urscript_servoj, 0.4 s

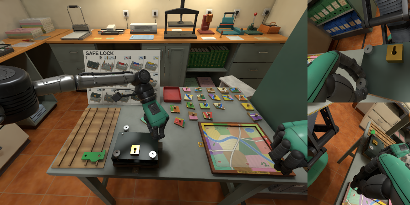R joints -2 63 28 133 111 -98 -50, 295 -262 1002, 0 0 -100, -3 100 0, 0, tips 15 58 119, 22 45 123, 5 40 120, -10 42 57, -21 42 52. L joints 96 29 -104 80 130 -78 -97, 446 49 877, 0 0 -100, 76 65 0, 17, tips 15 -30 124, 25 -60 125, 7 -63 125, -10 -42 56, -22 -41 51. Torso joints 245. Base. Head 6 34. Camera 142 10 1306, 75 9 -65, 11 -99 -1
servoj([-0.0435, 1.0935, 0.4847, 2.3128, 1.9453, -1.7164, -0.8702]) # right
rq_move(255) # right
set_thumb([0.015, 0.058, 0.119]) # right
set_index([0.022, 0.045, 0.123]) # right
set_middle([0.005, 0.040, 0.120]) # right
set_ring([-0.010, 0.042, 0.057]) # right
set_little([-0.021, 0.042, 0.052]) # right
servoj([1.6758, 0.4992, -1.8107, 1.4015, 2.2611, -1.3558, -1.6933]) # left
rq_move(211) # left
set_thumb([0.015, -0.030, 0.124]) # left
set_index([0.025, -0.060, 0.125]) # left
set_middle([0.007, -0.063, 0.125]) # left
set_ring([-0.010, -0.042, 0.056]) # left
set_little([-0.022, -0.041, 0.051]) # left
set_torso([0.245])
set_base([0.000, 0.000, 0.0000])
set_head([0.1096, 0.5909])

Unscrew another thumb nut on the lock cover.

servoj([-0.0475, 1.0913, 0.4811, 2.3122, 1.9394, -1.7149, -0.8739]) # right
set_thumb([0.017, 0.065, 0.115]) # right
set_index([0.021, 0.040, 0.121]) # right
set_middle([0.005, 0.041, 0.120]) # right
set_little([-0.022, 0.041, 0.052]) # right
servoj([1.7239, 0.7023, -1.8717, 1.6742, 2.1739, -0.9414, -1.1634]) # left
rq_move(251) # left
set_thumb([0.016, -0.039, 0.122]) # left
set_index([0.023, -0.054, 0.123]) # left
set_middle([0.006, -0.057, 0.123]) # left
set_ring([-0.011, -0.042, 0.056]) # left
set_little([-0.021, -0.042, 0.052]) # left
set_torso([0.247])
set_base([0.000, 0.000, -0.0001])
